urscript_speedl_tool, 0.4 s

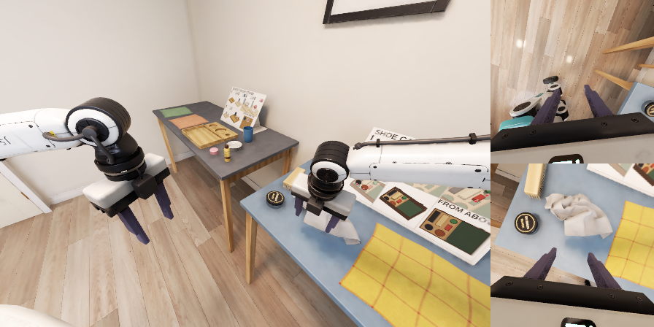R 204 418 306, 18 96 22, 78 0 -63, 79. L -215 349 238, 0 100 0, 43 0 90, 61. Base. Head 20 35. Camera 532, 0 57 82, 100 0 0

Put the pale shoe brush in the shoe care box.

speedl(in_tool([0.000, 0.000, 0.000, 0.00, 0.00, 0.00]), a=5) # right
rq_move(98) # right
speedl(in_tool([0.000, 0.000, 0.000, 0.00, 0.00, 0.00]), a=5) # left
rq_move(133) # left
set_base([0.280, 0.000, -0.004])
set_head([0.00, 0.00])
